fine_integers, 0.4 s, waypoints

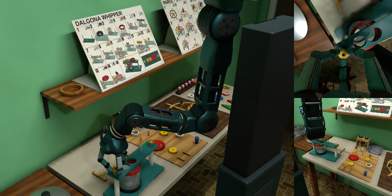R 237 310 949, 0 0 -100, -70 -71 0, 21, tips 0 -18 151, 18 10 151, -16 9 152. Base. Camera -525 797 1698, 68 -57 -45, -64 -77 0
23676,30970,94923,29042,-11968,-8,2079,0,-1771,15097,1761,1017,15139,-1563,902,15198,0,0,0

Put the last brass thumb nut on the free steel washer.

23740,30928,94410,29060,-11975,-6,605,100,-756,14602,257,-186,14315,-175,309,14510,-1,0,1
